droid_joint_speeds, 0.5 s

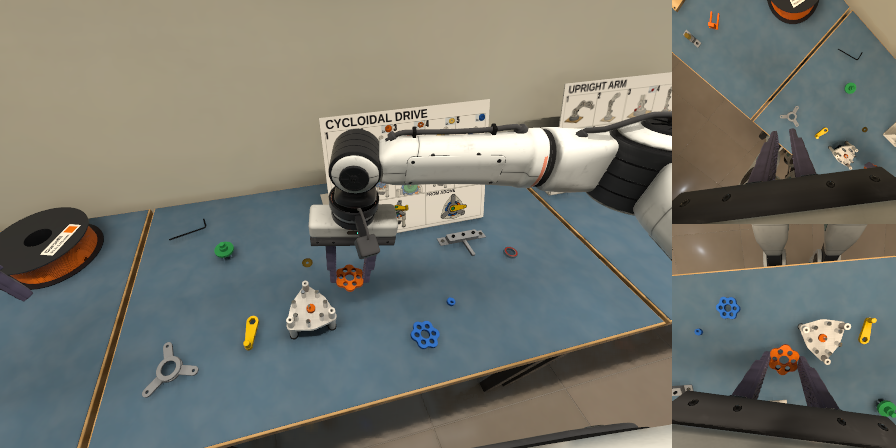R joints 84 27 -94 101 83 -85 84, 429 -80 105, 0 -1 -100, 14 99 -1, 51. L joints 112 73 -86 125 -70 107 -70, 331 311 304, 0 0 -100, 82 -57 0, 21. Torso joints 382. Base. Head -9 48. Camera 148 -12 570, 66 -10 -74, -15 -99 0

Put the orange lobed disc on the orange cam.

[-0.04, -0.40, -0.03, -0.08, -0.05, 0.01, -0.10, 0.68, 0.00, 0.00, 0.00, 0.00, 0.00, 0.00, 0.00, 0.84, 0.000, 0.000, 0.000, 0.000, 0.00, 0.00]
